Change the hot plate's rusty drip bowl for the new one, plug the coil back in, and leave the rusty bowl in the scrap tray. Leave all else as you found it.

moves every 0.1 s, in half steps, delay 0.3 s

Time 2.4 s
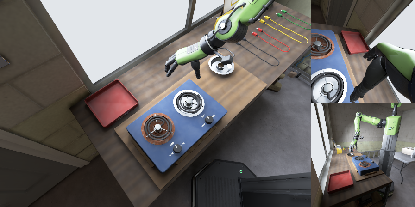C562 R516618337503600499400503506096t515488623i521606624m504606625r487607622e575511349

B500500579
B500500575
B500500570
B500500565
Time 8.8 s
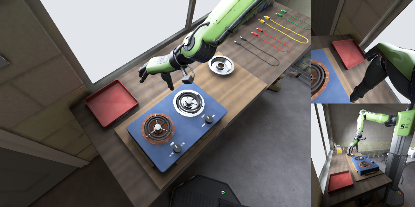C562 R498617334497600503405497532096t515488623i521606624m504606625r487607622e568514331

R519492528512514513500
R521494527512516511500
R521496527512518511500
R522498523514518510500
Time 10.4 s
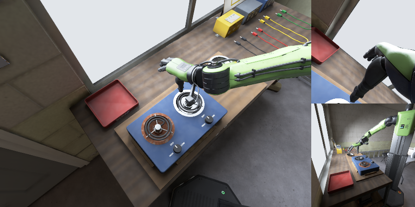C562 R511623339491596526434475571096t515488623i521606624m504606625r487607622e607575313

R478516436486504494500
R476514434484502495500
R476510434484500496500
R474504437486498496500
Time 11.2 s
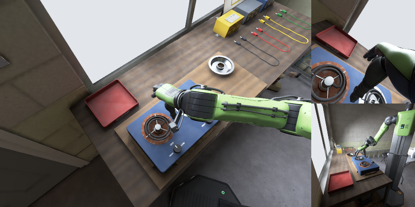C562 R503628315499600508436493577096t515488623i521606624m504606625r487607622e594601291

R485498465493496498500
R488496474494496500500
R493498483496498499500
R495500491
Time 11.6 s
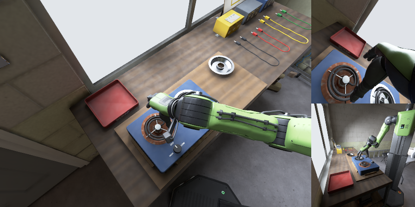C562 R498628304501600500433501575096t515488623i521606624m504606625r487607622e586608281

R499500496
hold
hold
hold
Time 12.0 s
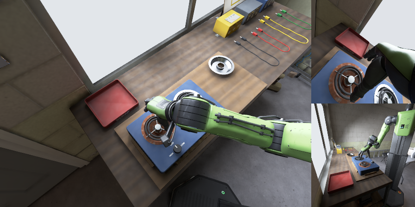C562 R497628302501600498433503574096t515488623i521606624m504606625r487607622e584609279

Rm500499500
Ri498500500m500485500r500492501
Ri496500500m500453485r500462496
Ri495500500m501446465r502438471
Rm502461454r502449450
Ri498500500m502484466r503475456
Rr501496475
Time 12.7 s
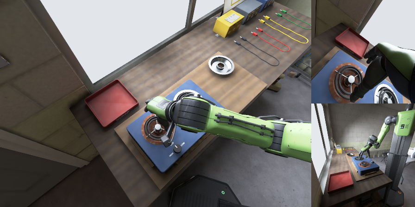C562 R497628302501600498433503574084t515488623i518605624m504570617r487578620e584609279

hold
Rr500501496
Rt500508501i500492501
R500502500t500512501i500489501
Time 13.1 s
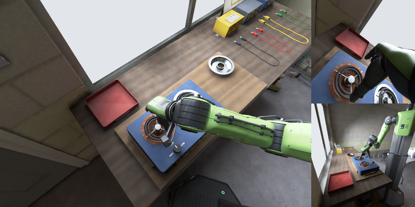C562 R497628302501600498433503574071t515488623i515605624m506544575r490540569e584609279

R500506500500498500500t500513501i500487501
R499508498t500513500i500486500
R499508498500498500500t500513500i500487500
R499508498500498500500t500513500i500488500
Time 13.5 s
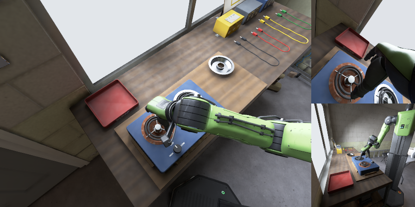C562 R497628302501600498433503574060t515495624i515597625m506543575r490540567e584609279

R499510498500498500500t500512500i500489500
R499512498500498500500t500509500i500495500
R498514501500498500500t500502500i500496500
R498516501500498500500t500502500
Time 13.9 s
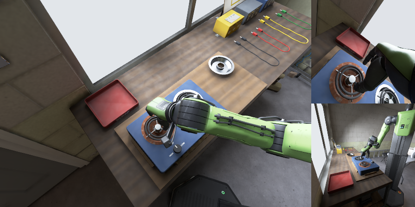C562 R497629302501600498432503573035t515512624i515581625m506543575r490540567e585609278

R498516501500498500500i500496500m500500499r500500499
R500516500500498500500t501510498i501489498m500500497r500500497
R500514500500496500500t500501500i499500500m499500500r500500499
R500514500m500500501r500500501
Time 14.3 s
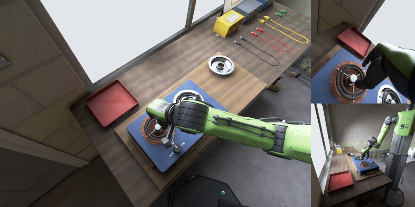C562 R497633302502600498430503572024t515519624i515573625m506543575r490540567e586610277

R500516500500498500500i499506501
R499516498500498500500
R499514498500498500500
R499512498500498500500
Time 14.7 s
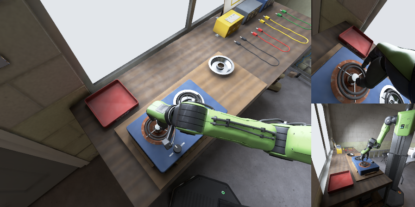C562 R497635302502600498429503570020t515522624i515571625m506543574r490540565e586610277

R500512500500498500500
R500510500500498500500
R498510501501498502500
R498508501
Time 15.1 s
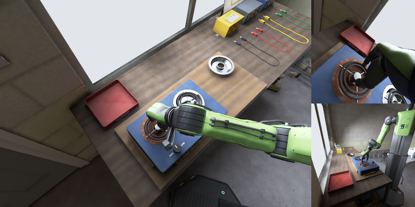C562 R497639302502600498428503569022t515521624i515573625m506543574r490540566e587610276

R500508500500498500500
R500506500
R500504500
hold
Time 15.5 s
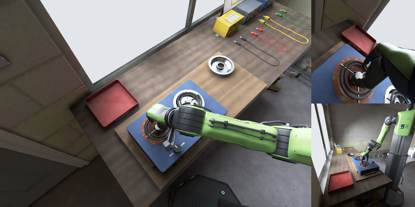C562 R497641302501600498427502568022t515521624i515573625m506543574r490540566e588610275

hold
R500500500t500502500i500499500
Ri500498500
R500502500
R502506501
R502508501
R502508501
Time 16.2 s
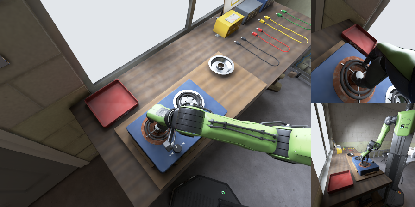C562 R497642302501600498427502568021t515522624i515572625m506543574r490540566e588610275

R500508500
R502508499
R502508499
R502508501
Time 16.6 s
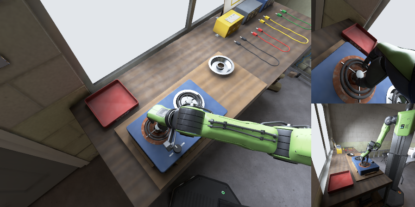C562 R497643302501600498427503568020t515523624i515572625m506543574r490540566e589610275

R501508502
R501510502
R498510501
R500500500i500503500
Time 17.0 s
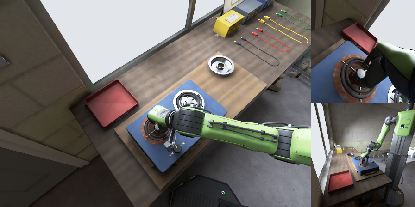C562 R497645302501600498426502568019t515523624i515570625m506543574r490540566e589610275

hold
Ri499504501
Ri499504501
hold
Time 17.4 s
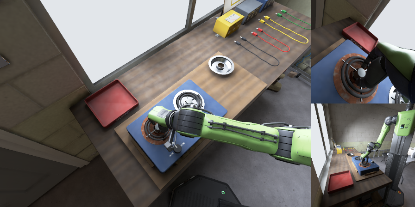C562 R498645302501600498426503568019t515523625i516570625m506543574r490540566e590610274

Ri499504500
Rt500501500i499503500
R498500501500498500500
R498502499
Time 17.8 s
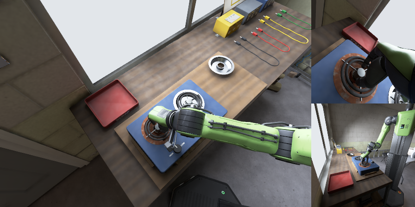C562 R498645302501600498426503568018t515523625i515570625m506543574r490540566e590610274

R499502498500498500500
R499502496500498500500
hold
R499504498500498500500
Ri500502501
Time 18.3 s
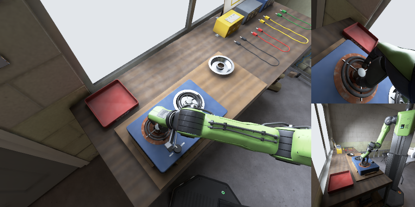C562 R498646302501600498426502567018t515523625i515570625m507543574r490540566e590610274

hold
R498502499i500501501
hold
R498502499
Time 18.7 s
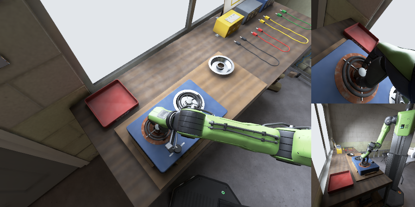C562 R498646301501600498425502566018t515523625i515571626m507543574r490540566e590610274

Ri500500499
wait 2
Rt500503500i500498500
Rt500505500i500496500
Rt500505500i500495500
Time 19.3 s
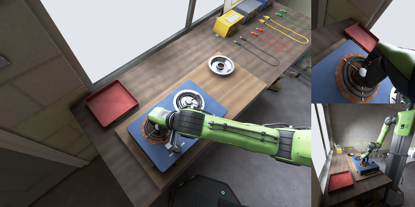C562 R497646301501600498425502566018t515523625i515570625m507543574r490540566e590610274

Rt499505500i500495500
Rt499500500i500495500
Rt500504499i500496499
Rt502517495i503484495m500500498r500500498
Rt503530488i505473488m500500497r500500497
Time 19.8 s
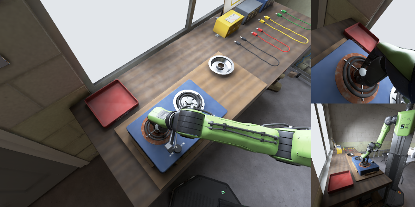C562 R497646301501600498425502566011t515528625i515566626m507543574r490540566e590610274

Rt504535485i506468485m500500497r500500497
Rm500500497r500500497
Ri505468485m500500497r500500497
Rm500500497r500500497
Rm500500497r500500497
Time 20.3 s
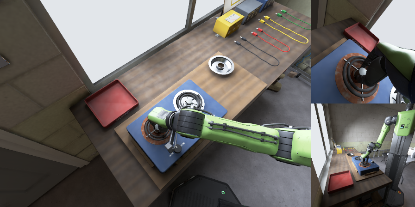C562 R497646301501600498425502566008t516530624i516564625m507543571r490540563e590610274

hold
Rm500500497r500501497
hold
Rm500500497
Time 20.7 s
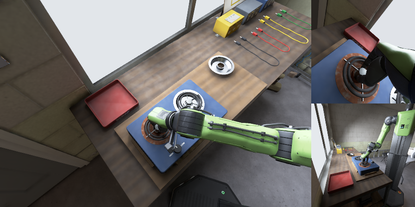C562 R497646301501600498425502566008t516530624i515563625m507544567r490540559e590610273

Rm500501498r500501499
R500498500
hold
R500496500
R500494500e500494500
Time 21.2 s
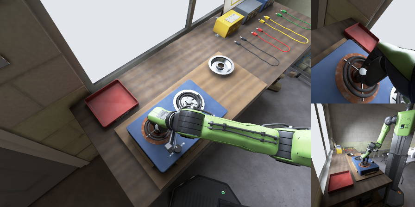C562 R497646301501600498425502566009t516530624i515563625m507545563r490542556e590610273

R500492500e500492500
R500490500e498492501
R500490500e498494501
R500492500e500494500
R500492500e500492500
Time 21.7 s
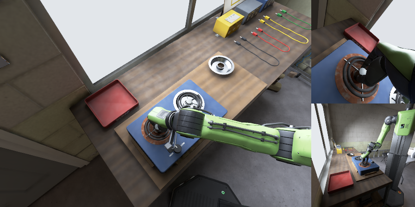C562 R497645301501600498425502566009t516530624i515564625m507545563r490542556e590609273

R500492500e500492500
R500492500e500492500
R500492500e500492500
R500490500e500490500
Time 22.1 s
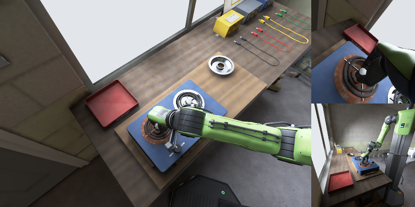C562 R497644301501600498425502566009t516530624i515564625m507545563r490542556e590608274

R499488498e500490500
R499488498e500490500
R499488498e500490500
R500488500e500490500
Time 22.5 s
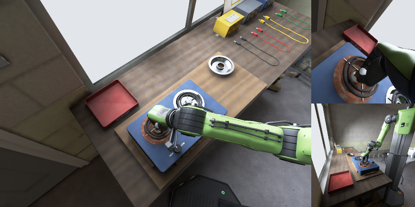C562 R497642301501600498425502566009t516530624i515564625m507545563r490542556e590606274

R500488500e500490500
R500488500e500488500
R500488500e500488500
R500488500e500488500
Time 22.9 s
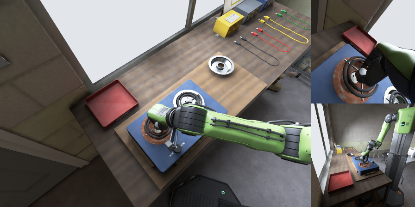C562 R497639301501600498425502566009t516530624i515564625m507545563r490542556e590604274

R501488498e500490500
R499488498e500490500
R500488500e500490500
R500488500e500488500
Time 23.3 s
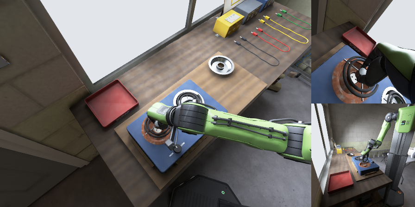C562 R497637301501600498425502566009t516530624i515564625m507545563r490542556e590601274

R500488500e500488500
R499488498e500490500
R499488498e500490500
R500490500e500490500
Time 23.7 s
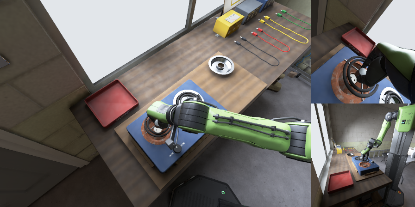C562 R497635301501600498425502566009t516530624i515564625m507545563r490542556e590599274

R500490500e500490500
R500490500e500490500
R500490500e500490500
R500490500e500492500
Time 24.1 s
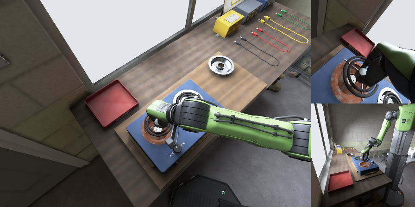C562 R497633301501600498425502566009t516530624i515564625m507545563r490542556e590597274

R501490498e500492500
R499492498e500494500
R500492500e500494500
R500492500e500494500
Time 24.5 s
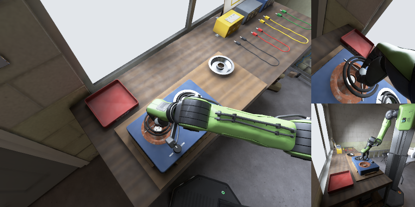C562 R497631301501600498425502566009t516530624i515564625m507545563r490542556e590595274

R500492500e500494500
Re499494498
R499496498
R499496498
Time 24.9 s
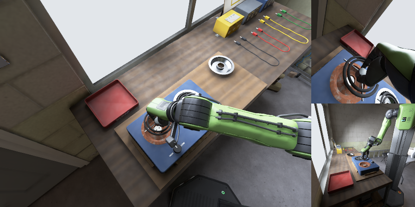C562 R497630301501600498425502566009t516530624i515564625m507545563r490542556e590594274

R500496500
R500496500
hold
hold
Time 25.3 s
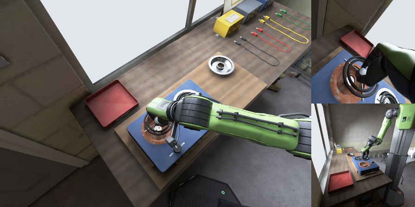C562 R497629301501600498425502566009t516530624i515564625m507545563r490542556e590593274

hold
R498500507
R496504514502500501500
R494506523504500501500
R493506531505500503500
R491506540507500502500
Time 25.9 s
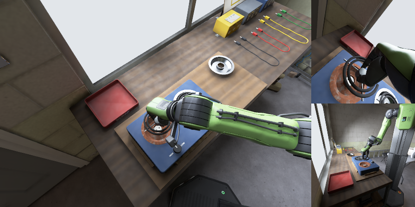C562 R497629302501600499425502566009t516530624i515564625m507545563r490542556e589593274

R491508545507500502500
R491508551509500503500
R490506557509500503500
R492504561509502503500
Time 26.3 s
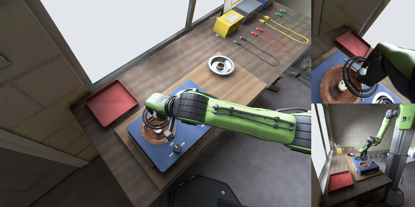C562 R495631308500600502425499566009t516530624i515564625m507545563r490542556e589592277

R493502567509502503500
R496500570511502503500
R496498570512500505500
R500496567512500505500
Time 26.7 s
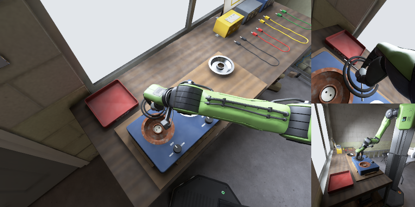C562 R493633321498600509426492567009t516530624i515564625m507545563r490542556e587589285

R501494565509502503500
R503492564509502503500
R504492566509502503500
R506492561509500503500
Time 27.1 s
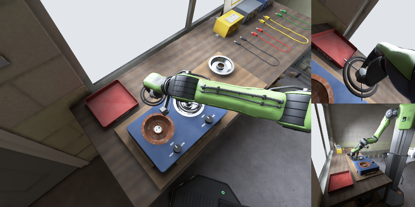C562 R492633336495598517426485566009t516530624i515564625m507545563r490542556e586586291

R504490555509500503500
R505488549507500502500
R503488543507502502500
R504490534
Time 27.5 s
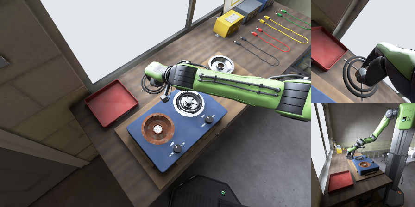C562 R493632347493597523428479566009t516530624i515564625m507545563r490542556e585583296

R503492524504500501500
R502494512502500501500
hold
hold
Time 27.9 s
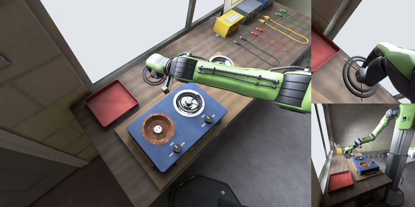C562 R494630357492596528429475565009t516530624i515564625m507545563r490542556e585580300

R500498500
hold
R500506500
R500520500e498518499
R499536498e499536498
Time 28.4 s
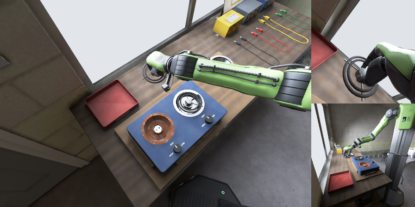C562 R494629358492595529429474565009t516530624i515564625m507545563r490542556e585580300

R499550498e499548498
R499554498e497550497
R499554498e497548497
R501550498e499546498
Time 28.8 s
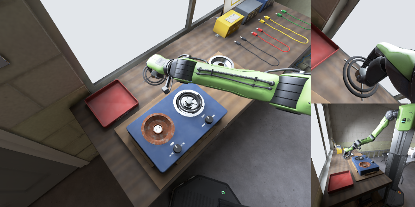C562 R494636358492596528429474565009t516530624i515564625m507545563r490542556e584586300

R501546498e500546500
R501544498e500546500
R500544500e500546500
R500544500e500546500
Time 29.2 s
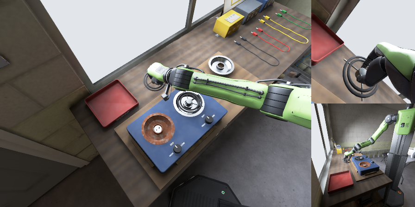C562 R494648358492596528428475565009t516530624i515564625m507545563r490542556e584597299

R499534498e503542503
R499518498e503528503
hold
hold
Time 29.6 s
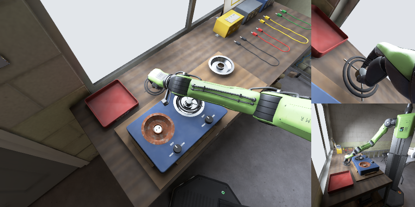C562 R494656358492596528429475565009t516530624i515564625m507545563r490542556e584606300

hold
hold
hold
R500502500499502498500
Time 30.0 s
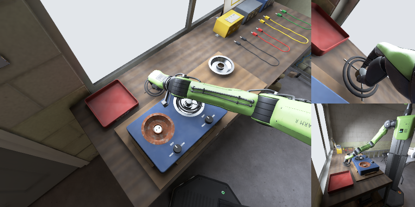C562 R494657358492595529429474565009t516530624i515564625m507545563r490542556e584608300

R500504500498504499500
R500508500495506497500
R499508498495508497500
R499508498494508495500
R499508498495506497500
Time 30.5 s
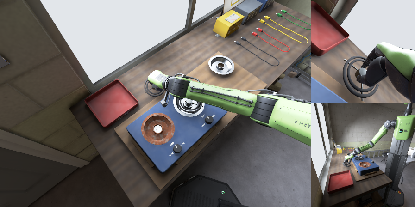C562 R494658358493596527430476567009t516530624i515564625m507545563r490542556e583608300

R499508498497506497500
R499506498497504497500
R499504498
R500504500
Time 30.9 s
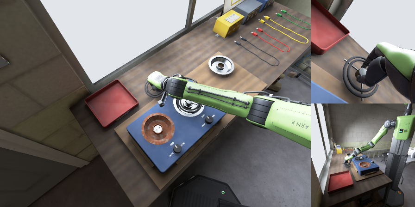C562 R494660358497597524433480572009t516530624i515564625m507545563r490542556e580609299

R500504500
hold
R500502500
R500502500
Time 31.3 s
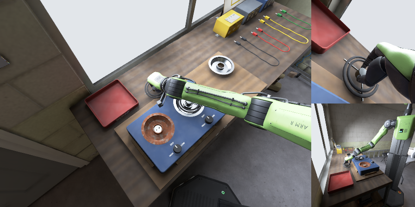C562 R494661358498597523433481572009t516530624i515564625m507545563r490542556e579609298

R500504500
hold
R500498500
hold
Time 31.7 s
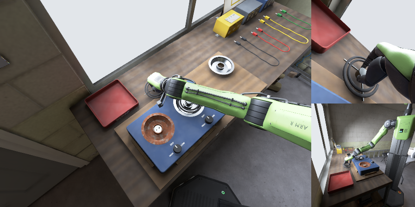C562 R494662358498597523433482572008t515530624i515564625m507545563r490542556e579610298

R500500500
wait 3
Rt503528489i505472488r500501500
Rt501512496i502488496
Rt500499500i499500500r500499500
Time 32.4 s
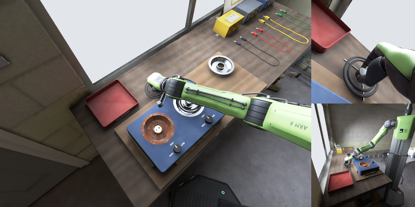C562 R494662358498597523433482572008t515530624i515564625m507545563r490542556e579610298

Rt500498500i499502500r500499500
Rt500497500i500502500
Rt500497500i500503500
hold
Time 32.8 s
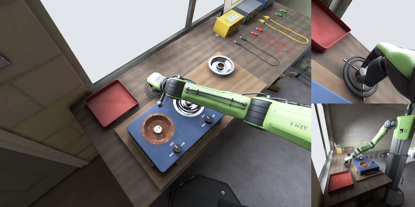C562 R494662358498597523433482572011t515529624i515566625m507545563r490542556e579610298

Rt500497500i500501500m500500502r500500502
Rt500498500m500499506r500499505
Rt500499500m500498507r500498506
Rm499499507r500499506
